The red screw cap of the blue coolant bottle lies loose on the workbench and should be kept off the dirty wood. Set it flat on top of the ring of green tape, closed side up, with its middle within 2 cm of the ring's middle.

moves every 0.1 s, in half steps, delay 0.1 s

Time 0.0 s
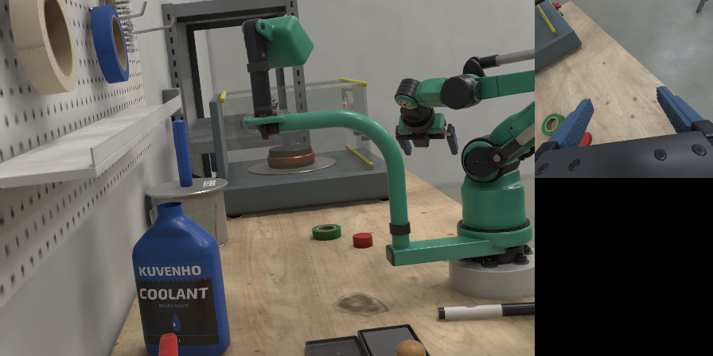C511 R573549555532565569590502456076

hold
R482508506497500501500
R453522515494502504500
R433534520491502505500
R431540521490502504500
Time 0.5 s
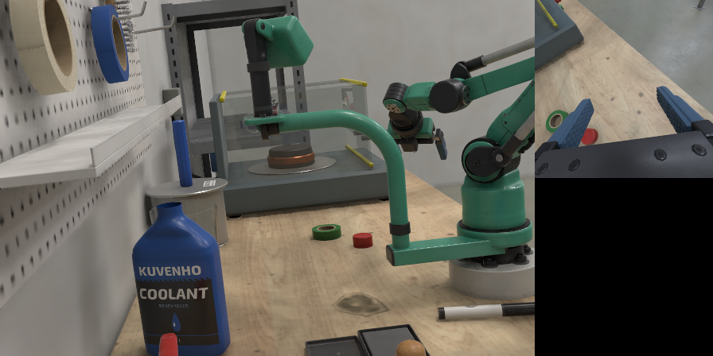C511 R566553557532567567589502455076

R430544523490502504500
R428550522490504504500
R426558521487504505500
R431570521487502505500
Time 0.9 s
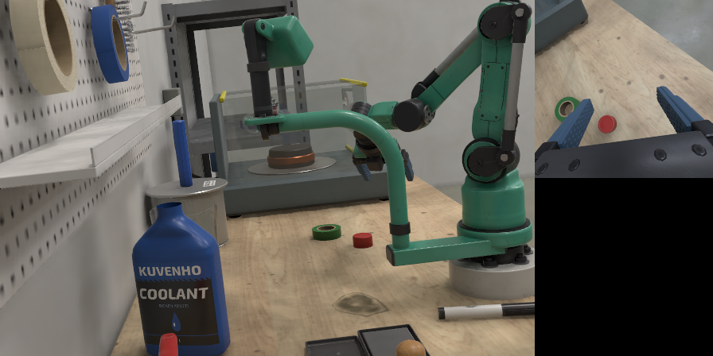C511 R551563562532573561588501453076

R436582519487502505500
R455578514489502506500
R476566505491502505500
R490542502494502504500
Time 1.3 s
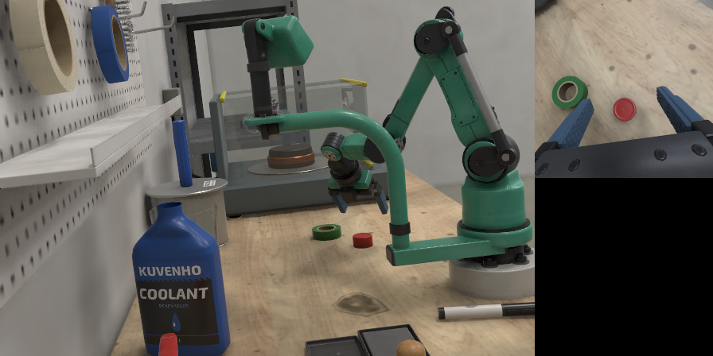C511 R539579565530579554587500451076

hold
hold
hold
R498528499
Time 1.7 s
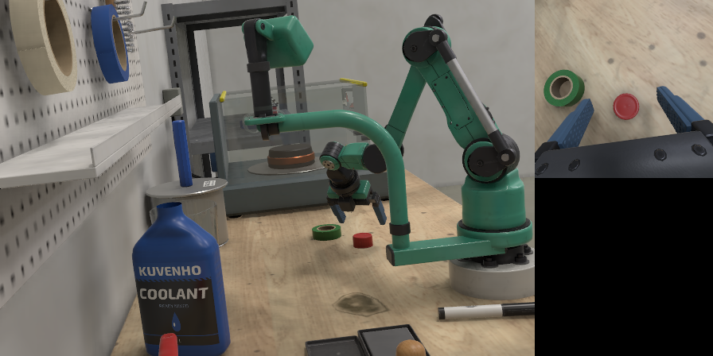C511 R539583565529580552587500451076

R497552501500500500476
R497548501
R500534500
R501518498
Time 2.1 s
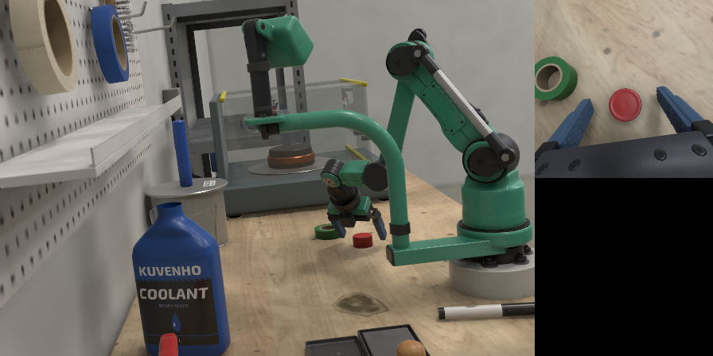C511 R538592565529580552587500451075

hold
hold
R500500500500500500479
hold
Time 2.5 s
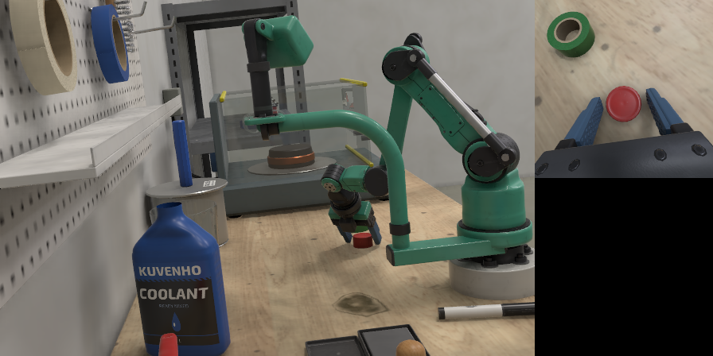C511 R538593565529580552587500451041

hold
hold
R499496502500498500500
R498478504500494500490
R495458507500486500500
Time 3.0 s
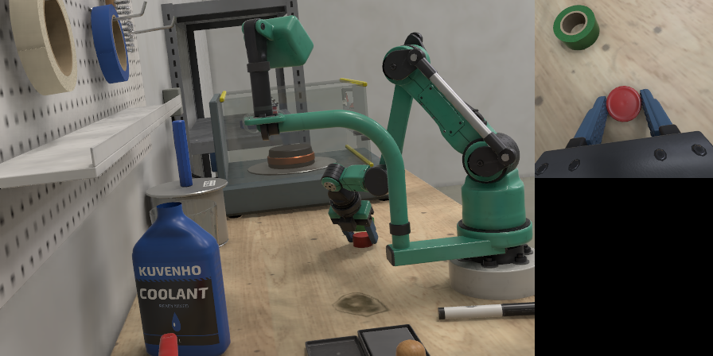C511 R538592565528580552588500452038

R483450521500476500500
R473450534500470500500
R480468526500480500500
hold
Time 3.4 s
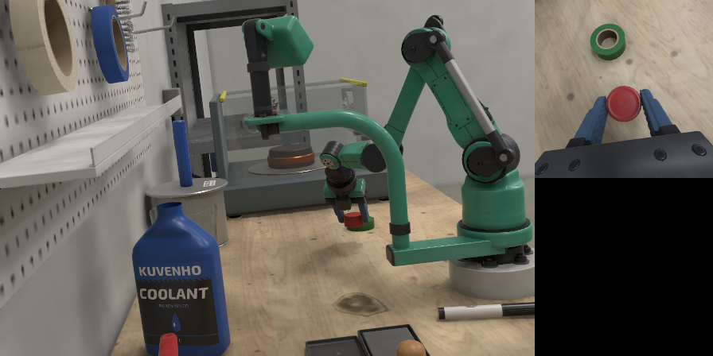C511 R534582570519581556594500467038

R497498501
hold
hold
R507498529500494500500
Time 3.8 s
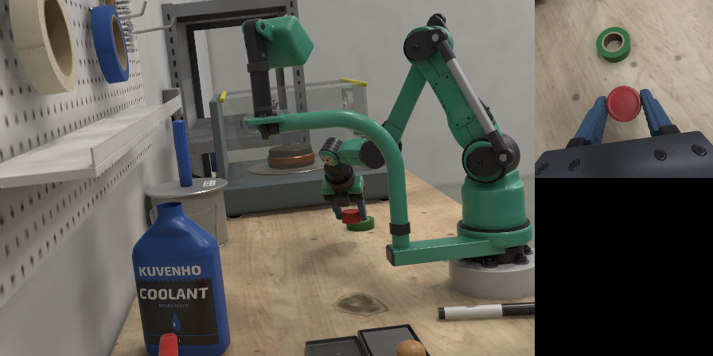C511 R534581571519581556595500468038

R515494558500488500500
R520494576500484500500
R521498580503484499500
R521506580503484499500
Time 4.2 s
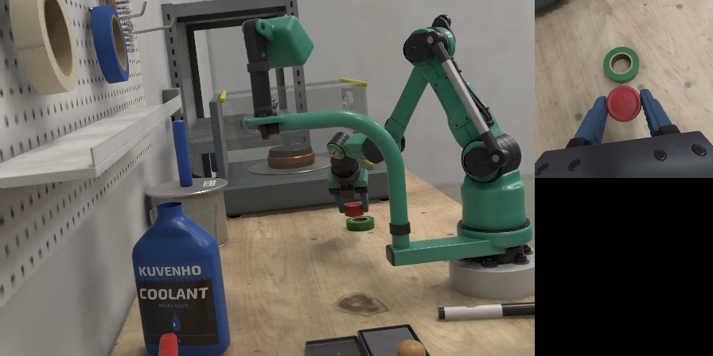C511 R537581583514581557597500477038

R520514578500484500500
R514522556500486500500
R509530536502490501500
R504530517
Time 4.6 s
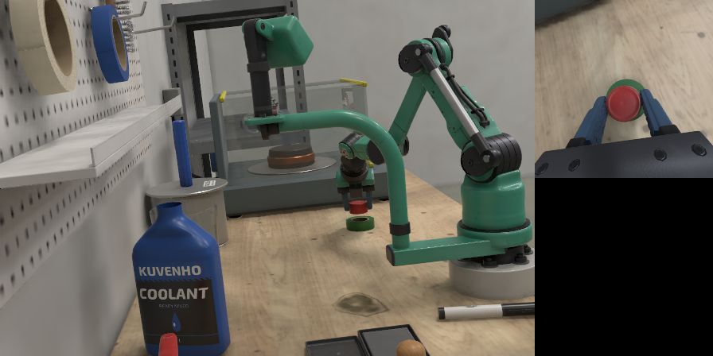C511 R541584597508580559599500487038

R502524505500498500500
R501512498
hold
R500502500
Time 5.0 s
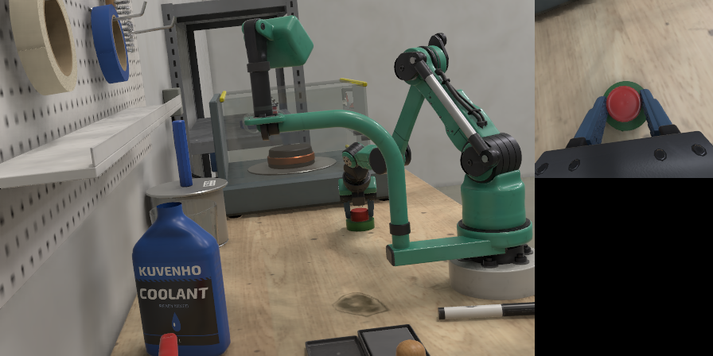C511 R541588599507580559599500489038

hold
R500502500500500500538
hold
hold
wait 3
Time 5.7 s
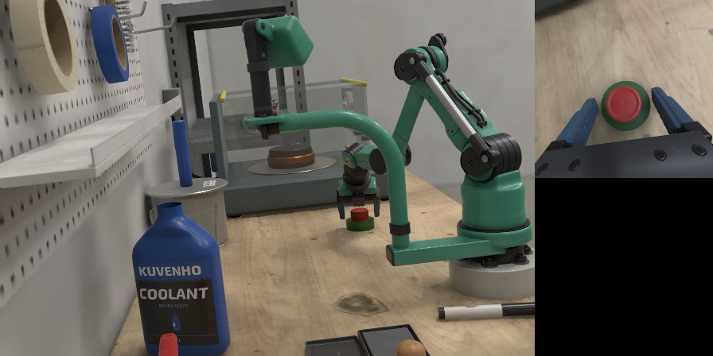C511 R541589599506580559599500489074

R498496499
R500474496
R499446491
R499424482
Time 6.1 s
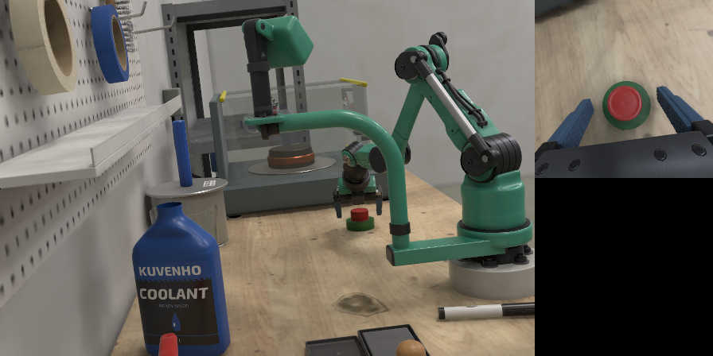C511 R541586598507580559599500489076

R497414477
R497420475
R497434477
R499460487
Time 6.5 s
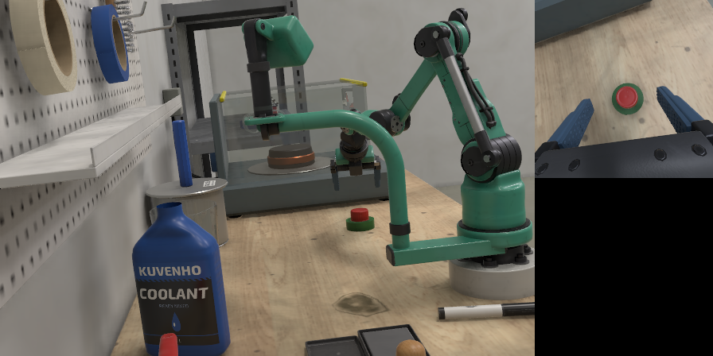C511 R541569594507580559599500489076

hold
hold
hold
hold
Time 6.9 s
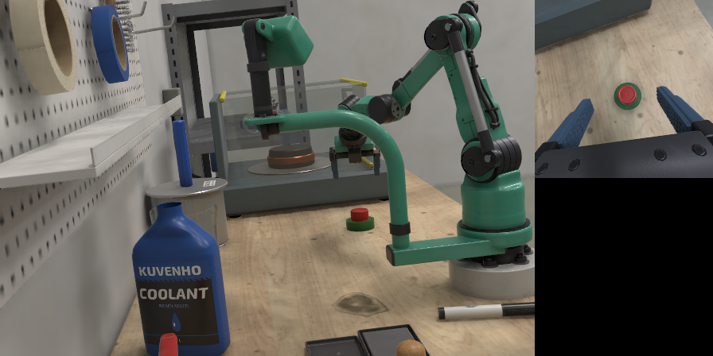C511 R540564592507580559599500489076

hold
hold
hold
hold
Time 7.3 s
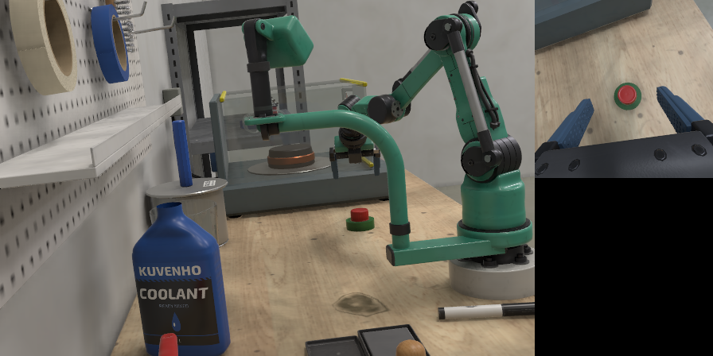C511 R540564592507580559599500489076

hold
hold
hold
hold
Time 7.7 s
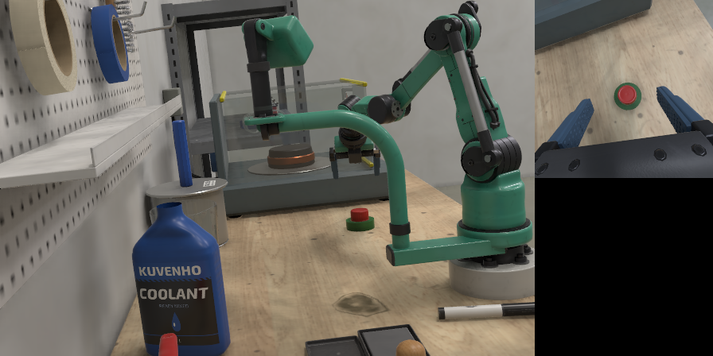C511 R540564592507580559599500489076

done
